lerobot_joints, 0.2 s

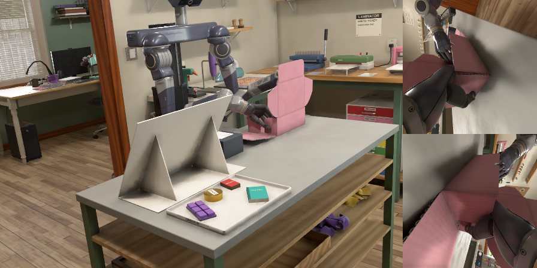R joints -6 14 -12 95 32 -55 -96, 546 2 886, 78 3 -63, -4 100 0, 0, tips 13 39 124, 21 51 125, 3 51 124, -13 49 122, -28 49 109. L joints 56 19 -39 98 59 -87 -106, 488 224 879, 57 -4 -82, -1 100 -5, 8, tips 15 -37 122, 21 -60 124, 4 -60 124, -12 -60 121, -27 -61 109. Torso joints 589. Base. Camera 1661 -1440 1385, -71 65 -27, 69 72 -9
{"right_j1.pos": -6.2, "right_j2.pos": 14.4, "right_j3.pos": -12.2, "right_j4.pos": 94.6, "right_j5.pos": 31.7, "right_j6.pos": -55.5, "right_j7.pos": -95.7, "right_grip.pos": 0, "right_thumb_x.pos": 12.5, "right_thumb_y.pos": 38.7, "right_thumb_z.pos": 123.8, "right_index_x.pos": 21.2, "right_index_y.pos": 51.0, "right_index_z.pos": 125.1, "right_middle_x.pos": 3.4, "right_middle_y.pos": 50.9, "right_middle_z.pos": 123.8, "right_ring_x.pos": -13.1, "right_ring_y.pos": 49.2, "right_ring_z.pos": 122.1, "right_little_x.pos": -27.7, "right_little_y.pos": 49.3, "right_little_z.pos": 109.5, "left_j1.pos": 56.3, "left_j2.pos": 19.1, "left_j3.pos": -39.4, "left_j4.pos": 97.5, "left_j5.pos": 59.3, "left_j6.pos": -87.4, "left_j7.pos": -105.7, "left_grip.pos": 8, "left_thumb_x.pos": 15.5, "left_thumb_y.pos": -37.3, "left_thumb_z.pos": 122.2, "left_index_x.pos": 21.0, "left_index_y.pos": -60.1, "left_index_z.pos": 124.2, "left_middle_x.pos": 4.1, "left_middle_y.pos": -60.3, "left_middle_z.pos": 124.2, "left_ring_x.pos": -12.2, "left_ring_y.pos": -60.4, "left_ring_z.pos": 120.6, "left_little_x.pos": -26.6, "left_little_y.pos": -61.1, "left_little_z.pos": 109.4, "t1.pos": 588.9, "forward.pos": 0.0, "left.pos": 0.0, "turn_left.pos": 0.0}

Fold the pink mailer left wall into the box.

{"right_j1.pos": -6.2, "right_j2.pos": 14.3, "right_j3.pos": -12.2, "right_j4.pos": 94.1, "right_j5.pos": 32.0, "right_j6.pos": -54.7, "right_j7.pos": -96.3, "right_grip.pos": 0, "right_thumb_x.pos": 14.5, "right_thumb_y.pos": 69.8, "right_thumb_z.pos": 108.8, "right_index_x.pos": 18.7, "right_index_y.pos": 30.0, "right_index_z.pos": 114.2, "right_middle_x.pos": 4.1, "right_middle_y.pos": 46.0, "right_middle_z.pos": 121.0, "right_ring_x.pos": -11.9, "right_ring_y.pos": 42.9, "right_ring_z.pos": 118.8, "right_little_x.pos": -26.4, "right_little_y.pos": 47.6, "right_little_z.pos": 108.7, "left_j1.pos": 56.6, "left_j2.pos": 17.9, "left_j3.pos": -39.5, "left_j4.pos": 95.6, "left_j5.pos": 58.8, "left_j6.pos": -86.2, "left_j7.pos": -109.0, "left_grip.pos": 6, "left_thumb_x.pos": 15.5, "left_thumb_y.pos": -38.4, "left_thumb_z.pos": 121.9, "left_index_x.pos": 21.4, "left_index_y.pos": -59.3, "left_index_z.pos": 123.9, "left_middle_x.pos": 4.1, "left_middle_y.pos": -59.8, "left_middle_z.pos": 124.0, "left_ring_x.pos": -12.1, "left_ring_y.pos": -60.1, "left_ring_z.pos": 120.6, "left_little_x.pos": -26.7, "left_little_y.pos": -61.1, "left_little_z.pos": 109.3, "t1.pos": 588.0, "forward.pos": 0.1, "left.pos": 0.0, "turn_left.pos": 0.0}
